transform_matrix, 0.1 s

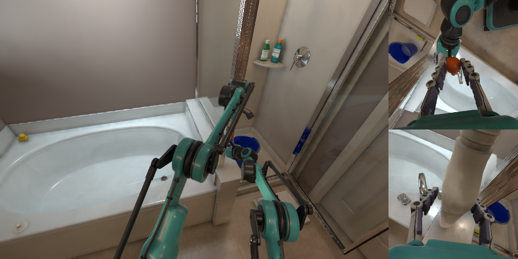R 807 311 799, 40 77 -50, 89 -46 0, 75. L 740 237 1000, 0 0 -100, -100 -2 0, 37. Camera 50 46 1597, 66 39 -64, 51 -86 0
right matrix: 0.227 0.890 0.396 0.807 0.448 -0.456 0.769 0.311 0.865 0.003 -0.502 0.799; gripper: 0.075
left matrix: 0.018 -1.000 -0.003 0.740 -1.000 -0.018 -0.001 0.237 0.001 0.003 -1.000 1.000; gripper: 0.037

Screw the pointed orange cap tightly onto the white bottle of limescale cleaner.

right matrix: 0.227 0.890 0.396 0.807 0.448 -0.457 0.768 0.311 0.865 0.003 -0.502 0.799; gripper: 0.045
left gripper: 0.027
